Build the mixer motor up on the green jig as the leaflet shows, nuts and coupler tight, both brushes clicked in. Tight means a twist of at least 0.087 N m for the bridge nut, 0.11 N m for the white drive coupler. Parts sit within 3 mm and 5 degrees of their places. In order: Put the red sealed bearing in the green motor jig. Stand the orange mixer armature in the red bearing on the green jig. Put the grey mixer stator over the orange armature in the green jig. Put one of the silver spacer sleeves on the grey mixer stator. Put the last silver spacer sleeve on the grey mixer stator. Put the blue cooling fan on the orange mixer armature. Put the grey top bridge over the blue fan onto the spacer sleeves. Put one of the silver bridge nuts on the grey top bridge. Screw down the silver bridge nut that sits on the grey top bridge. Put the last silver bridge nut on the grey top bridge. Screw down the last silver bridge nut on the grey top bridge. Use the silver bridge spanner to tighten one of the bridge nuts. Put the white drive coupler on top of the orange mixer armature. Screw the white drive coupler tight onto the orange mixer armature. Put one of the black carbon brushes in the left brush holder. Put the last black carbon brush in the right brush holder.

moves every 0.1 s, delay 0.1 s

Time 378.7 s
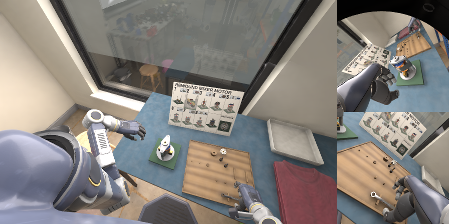C550 R577675266499600500525500597057t519505624i518593626m504561614r490540566l478539559e521616184 L460652330520598503403521488019t515470625i521436625m504435626r488435622l472433609e451634265

Rt497493498i503505499m501523500
hold
Ri501502500m500505500
Rt500499500i500501500
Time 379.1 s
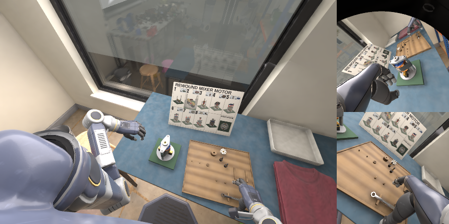C550 R577675266499600500525500597096t515489623i524605624m506605625r490540566l478539559e521616184 L460652330520598503403521488019t515470625i521436625m504435626r488435622l472433609e451634265

hold
hold
hold
R500504498t500514501i500492501m500492500
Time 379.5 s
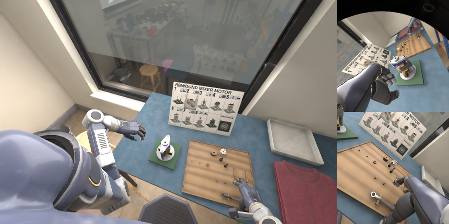C550 R577675266499600500525500597096t515488623i524606624m506606625r490540566l478539559e521616184 L460652330520598503403521488019t515470625i521436625m504435626r488435622l472433609e451634265

R500508497t500517501i500488501m500488500
R500509497500501500500t500515501i500487501m500488500
R500508497t500513500i500489500m500488500
R500508497t500514500i500489500m500488500
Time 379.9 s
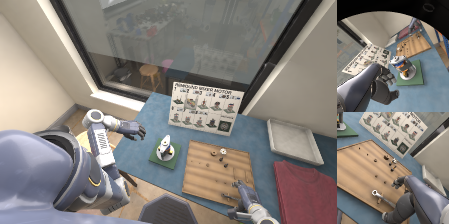C550 R577678265499600500526500597075t515504624i524593626m506594625r490540566l478539559e521616184 L460652330520598503403521488019t515470625i521436625m504435626r488435622l472433609e451634265

R500509498t500513500i500490500m500488500
R500509499t500511500i500489500m500488500e498502504
R500510499t500509500i500489500m500488500e498502504
R500509500t500508500i500488500m500488500e501501502
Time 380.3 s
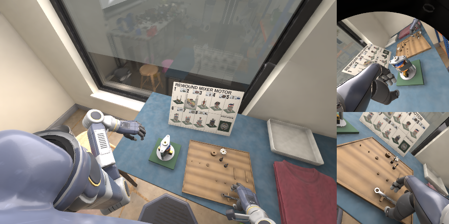C550 R577682265499600500526500597046t515519624i524580626m506579625r490540566l478539559e521616184 L460652330520598503403521488019t515470625i521436625m504435626r488435622l472433609e451634265

R500507499t500509500i500487500m500488500e502501500
R500504499499500500500t500502499i500498499m500499499e501501500
R499505499t501514497i499494498m500495498r500500498l501500499
Rt502524493i499490497m500490496r500500497l501500497
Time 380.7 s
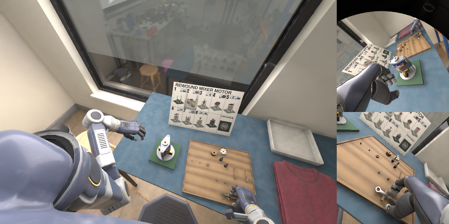C550 R578684265500600499526501597031t515523624i524568625m506569625r490540566l478539559e522617185 L460652330521598503403521488019t515470625i521436625m504435626r488435622l472433609e451634265

Rt503531490i499485496m500486495
Ri499489497r500500497
Rt501513496i499492498m500493498r500500497l500500498
R500499499t500506499i499494499m500496500l500500498
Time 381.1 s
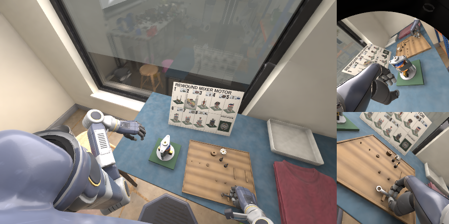C551 R577685265500600500526501596003t517543619i523561623m506560622r490540562l479539556e522616185 L460652330520598503403521488019t515470625i521436625m504435626r488435622l472433609e451634265

R500498498t500502500i499495499r500500497l500501498
Rt500501500r500501497l500501498
Rt499499501i500498500m500499501l500501498
R500501499t499495503i501501502m500501502r500501498l500501498
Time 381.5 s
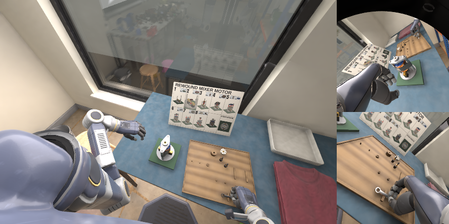C551 R577684265500600500526500596001t517543620i522558623m506558622r490540559l479540554e522616185 L460652330520598503403521488019t515470625i521436625m504435626r488435622l472433609e451634265

R500502499r500501499
R500503499t499494503i500500501r500502499
R500504498500500500500t499491503i500502500m500503501r500501501l500500501
Rt499489503r500499508l501498507
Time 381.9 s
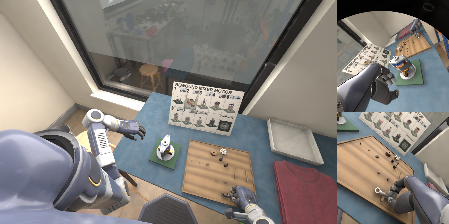C550 R577684266500600500526500596003t516542622i523559625m506560624r490542557l479541552e522616185 L460652330521598503403521488019t515470625i521436625m504435626r488435622l472433609e451634265

Rt499485503i501504500m500504501
R501500499500500500500t498483503l500499505
R501497501t499492501i500502500l500500502
Rt500499500r500500501
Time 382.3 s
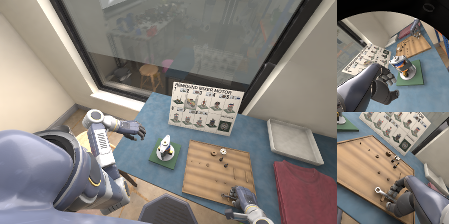C551 R577684265500600500526500596021t515527625i524563625m506563625r490541565l479539559e521616185 L459652330520598503403521488019t515470625i521436625m504435626r488435622l472433609e451634265

Rt500503500
hold
Rt500502500
hold
R500501500
R500502500
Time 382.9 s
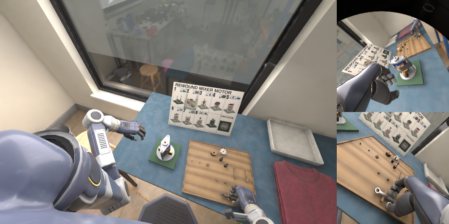C550 R577684265500600500526500596020t515529625i523563625m506564625r490540566l479539559e522616185 L460652330520598503403521488019t515470625i521436625m504435626r488435622l472433609e451634265

R500502499
hold
hold
hold
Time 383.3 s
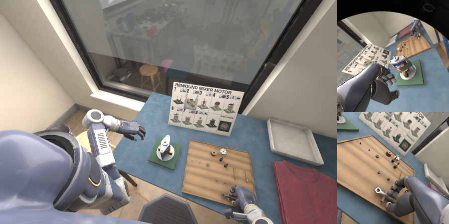C550 R577685265500600500526500596020t515529625i523563625m506564625r490540566l479539559e522616185 L460652330520598503403521488019t515470625i521436625m504435626r488435622l472433609e451634265

Rt500506500i500496500m500495500
hold
Rt500506500i500496500m500494500
Rt500506500i500495500m500494500
Rt500506499m500497499
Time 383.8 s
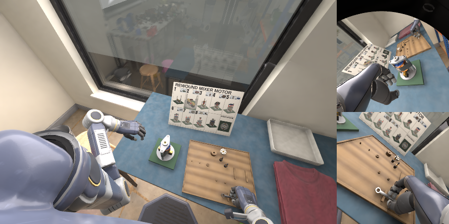C550 R577685265500600500526500596010t515534625i523559625m506559626r490540566l479539559e522616185 L460652330520598503403521488019t515470625i521436625m504435626r488435622l472433609e451634265

Rt500501499i500495500m500500499
Rt501508497i499498499m499495498
Rt502519493i498493497m499490496r500500497l500500498
Rt504529488i498489495m499485493
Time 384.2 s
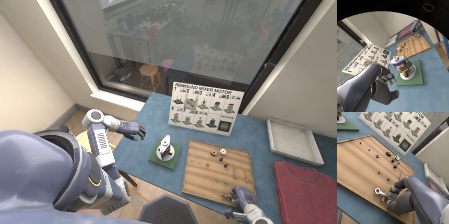C550 R577685265500600500526500596007t515535625i524557626m506558626r490540566l479539559e522616185 L460652330520598503403521488019t515470625i521436625m504435626r488435622l472433609e451634265

Rt504530487i498487494r500500497l500500497
Rt503528487r500500497
Rm498486493r500500497l501500498
R500499499t503528488r500500497l501501498
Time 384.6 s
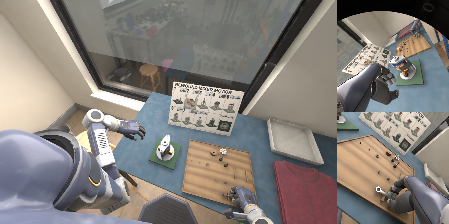C550 R577685265500600500526500596005t515537624i524557625m507557626r490540562l479539556e522616185 L460652330520598503403521488019t515470625i521436625m504435626r488435622l472433609e451634265

R500496500r500500497l500501498
R500493500
R500492499r500501497l500500498
R500491499
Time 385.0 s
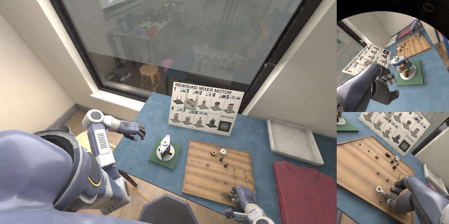C551 R577683266500600500526500596005t515537624i524558625m505557626r490541559l479540554e521616185 L460652330520598503403521488019t515470625i521436625m504435626r488435622l472433609e451634265

R500488499l500501498
R501488499
R501491499i497486495r499501499l500501499
R500495499
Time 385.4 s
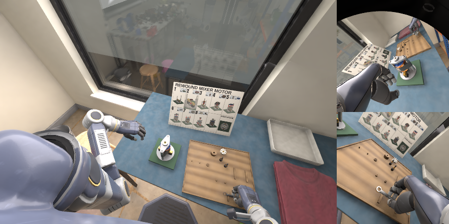C550 R577678265500600500526500596005t515537624i524558625m505557626r490541557l479541552e521616184 L460652330520598503403521488019t515470625i521436625m504435626r488435622l472433609e451634265

R500498499
hold
hold
R494497501500497500500t502527488i498485494r500501499l500501499
R486494503500493500500
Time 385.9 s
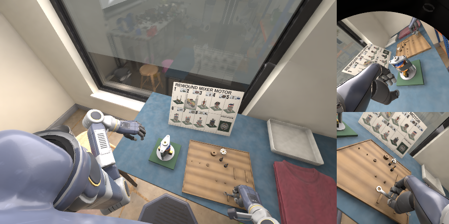C550 R577677265500600500526500596005t515537624i523558626m505557626r490542557l479541552e521616184 L460652330520598503403521488019t515470625i521436625m504435626r488435622l472433609e451634265

R480492505501489500500
R476491506501487500500
R471489507501485500500
R467488508501483500500
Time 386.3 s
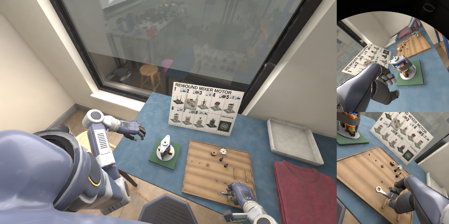C550 R569674268500600501511499599005t515537624i524558625m505557626r490543556l478542551e523614181 L460652330520598503403521488019t515470625i521436625m504435626r488435622l472433609e451634265

R466487508501482500500
R466488508501482500500
R466489508501482500500e510503499
R467488509501483500500
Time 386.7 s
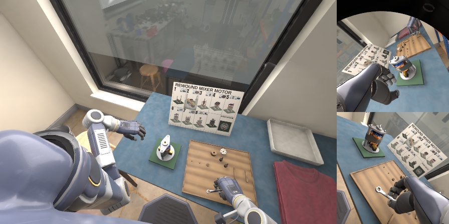C550 R554669272500600502484498599005t515537624i524558625m505557626r490543556l478542551e528613177 L460652330520598503403521488019t515470625i521436625m504435626r488435622l472433609e451634265

R468488510501483500500
R467488510501482501500
R466487509501482501500
R465487508501482501500
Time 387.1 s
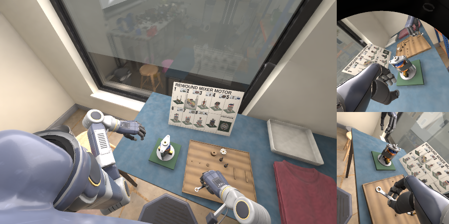C550 R539664277500600503458497591005t515537624i524558625m505557626r490543556l478542551e534617179 L460652330520598503403521488019t515470625i521436625m504435626r488435622l472433609e451634265

R465488508500483500500
R466489508500483500500
R466489508501482501500t501527488i497485493
R465489509501482501500
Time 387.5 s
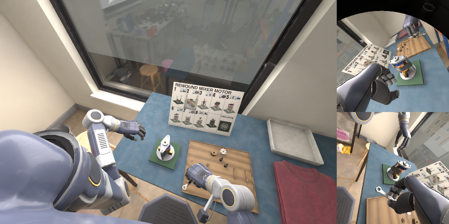C550 R524658281499600504435496576005t514537624i524558625m505557626r490543556l478542551e542624187 L460652330520598503403521488019t515470625i521436625m504435626r488435622l472433609e451634265

R466489509501483501500
R466489509501483501500
R466489509501482501500
R467490508500482501500
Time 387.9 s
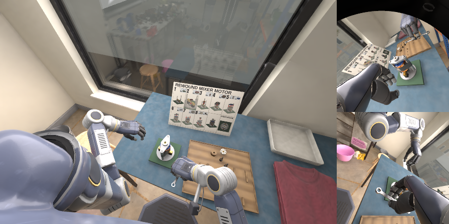C551 R508654286497600504417495556005t513537624i523557625m505557626r490543556l478542551e549631202 L460652330520598503403521488019t515470625i521436625m504435626r488435622l472433609e451634265

R468492508500484502500
R471493507501485502500
R474495505501487501500
R478498505500489501500
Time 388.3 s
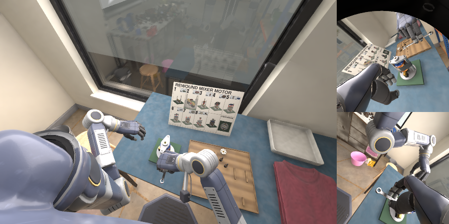C551 R494650290495600504406494532005t513537624i523557625m505557626r490543556l478542551e554634221 L460652330520598503403521488019t515470625i521436625m504435626r488435622l472433609e451634264

R485502503500492501500
R492506502501495501500t504527488i498487494m501485492
R496508500
R499507499500499500500
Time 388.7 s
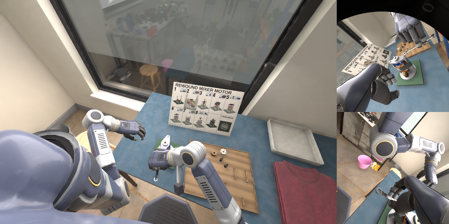C551 R487651292494600503402493520005t513537624i523556625m506557626r490543556l478542551e555633230 L460652330521598503403521488019t515470625i521436625m504435626r488435622l472433609e451634264

R501505498i498488495m497486493
hold
hold
Rt506527488m497485492
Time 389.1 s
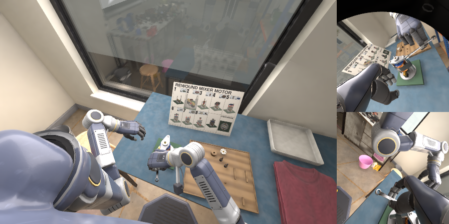C551 R487654292494600503402493519005t512537624i522556624m508558626r490543556l478542551e555634230 L460652330521598503403521488019t515470625i521436625m504435626r488435622l472433609e451634264

hold
R500497499501501500500
R500495500501502500500
R500497500502504499500
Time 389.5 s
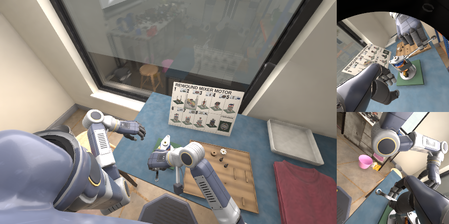C551 R487653292494600503402493519005t512537624i522556624m506558626r490543556l478542551e555634230 L460652330521598503403521488019t515470625i521436625m504435626r488435622l472433609e451634264

R501500499503506497500t507527488m500484491
R500501498503508497500
R500501499503508497500
R500502498503507497500
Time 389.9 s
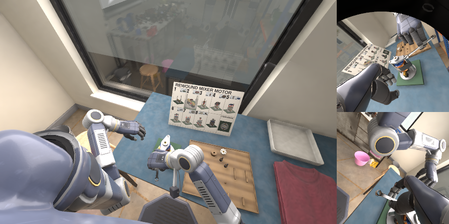C551 R486653292497600507404496527005t512537624i522555624m509558626r490543556l478542551e555634228 L460652330521598503403521488019t515470625i521436625m504435626r488435622l472433609e451634264

R500502498504507497500
R500502498504506498500t507528488i499489496m495485492
R499501499503505499500
R500500499
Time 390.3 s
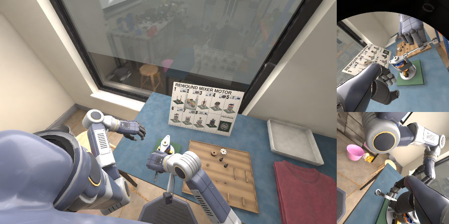C551 R486654292502599512407498537005t513537624i523556624m510557625r490543556l478542551e555634224 L460652330521598503403521488019t515470625i521436625m504435626r488435622l472433609e451634264

hold
hold
Ri497487494
hold
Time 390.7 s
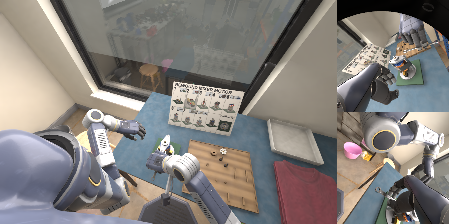C551 R486654292503599513408498539005t515537624i524557625m507557625r490543556l478542551e555634224 L460652330521598503403521488019t515470625i521436625m504435626r488435622l472433609e451634264

hold
R501501498500500499500
hold
hold
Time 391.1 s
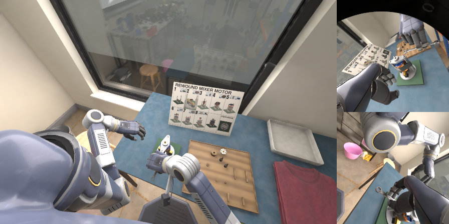C551 R487654292504599513408498539005t515537624i523557625m507557625r490543556l478542551e555634224 L460652330521598503403521488019t515470625i521436625m504435626r488435622l472433609e451634264

R500499499
hold
R500499499499499501500
R500499498499498501500
R501499499499497500500
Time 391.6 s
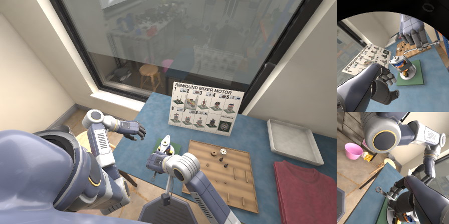C551 R486654292503599512408498538005t515537624i523557625m507557625r490543556l478542551e555634224 L460652330521598503403521488019t515470625i521436625m504435626r488435622l472433609e451634264

R501499499499496500500
R501500500498496501500
R500500499498496501500
R500499499499496500500
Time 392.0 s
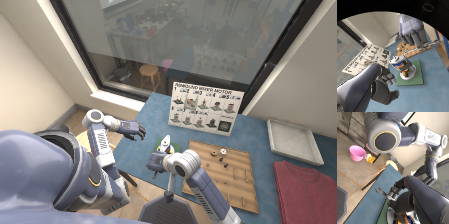C551 R487654292502600510406499533005t515537624i523557625m507557625r490543556l478542551e555634226 L460652330521598503403521488019t515470625i521436625m504435626r488435622l472433609e451634264

R500499499499496500500
R501500499498496501500
R501500499498496501500
R501500499499497500500
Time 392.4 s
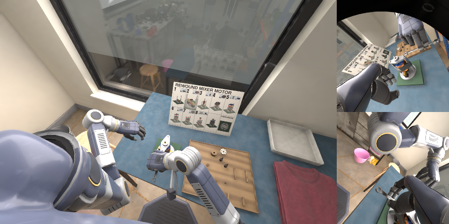C551 R486654292501600507404499527005t515537624i523557625m507557625r490543556l478542551e555634228 L460652330521598503403521488019t515470625i521436625m504435626r488435622l472433609e451634264

R501499498499497500500
R501499498499497501500
R500499499
hold
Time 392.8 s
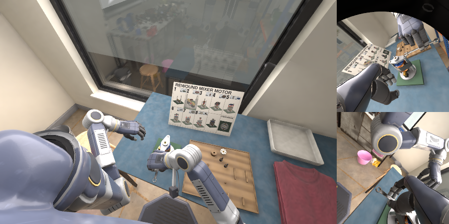C551 R486654292499600506403498523005t515537624i523557625m507557625r490543556l478542551e555634230 L460652330521598503403521488019t515470625i521436625m504435626r488435622l472433609e451634264

hold
hold
R500500499499500498500
R500501499498499496500
R500501500499499496500
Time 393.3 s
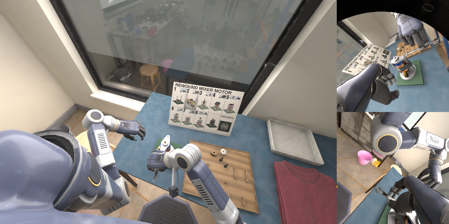C551 R486654292501600505403500523005t515537624i523557625m507557625r490543556l478542551e555633231 L460652330521598503403521488019t515470625i521436625m504435626r488435622l472433609e451634264

R500501500t503528488m499486494
R500501499500500499500
R500500499
R500500500
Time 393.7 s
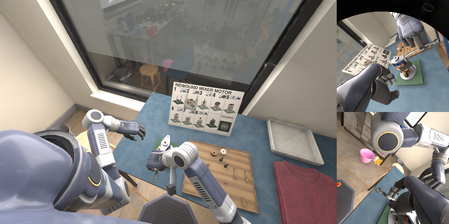C551 R486655292505600504402504522005t515537624i523557625m508557626r490543556l478542551e555633233 L460652330521598503403521488019t515470625i521436625m504435626r488435622l472433609e451634264

R500499501
R500499501
R500500499
R501499499
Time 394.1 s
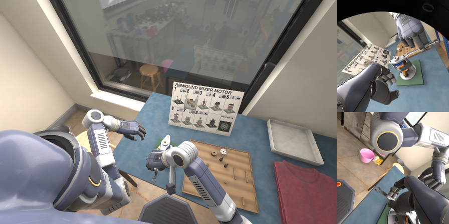C551 R486655293505600504402504522005t515537625i523557625m508556626r490543556l478542551e555633234 L460652330521598503403521488019t515470625i521436625m504435626r488435622l472433609e451634265

R501499499
hold
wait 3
R501499499
R502499498
